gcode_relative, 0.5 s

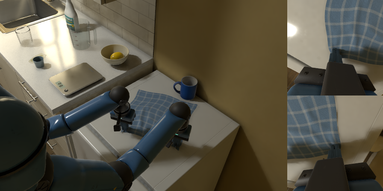R 646 -136 16, 16 8 -98, 47 -88 1, 2. L 535 73 16, 15 9 -98, 47 -88 0, 0. Camera 64 -546 922, 50 54 -68, 74 -67 2

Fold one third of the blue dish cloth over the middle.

T1 G91 G1 X-35.2 Y1.1 Z11.0 A0.6 B0.4 C-4.0 S0.0
T2 G91 G1 X-18.5 Y9.6 Z11.2 A0.6 B0.6 C-4.0 S0.0
